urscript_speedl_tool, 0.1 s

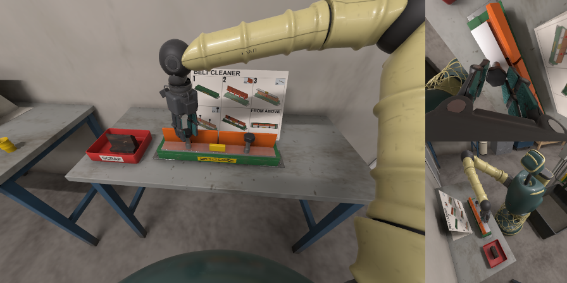R -91 340 435, 0 100 0, 77 0 64, 38. Camera 1285, 0 66 75, 100 0 0

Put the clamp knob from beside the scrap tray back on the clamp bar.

speedl(in_tool([0.003, 0.002, 0.000, -0.01, 0.01, 1.85]), a=5)
rq_move(192)
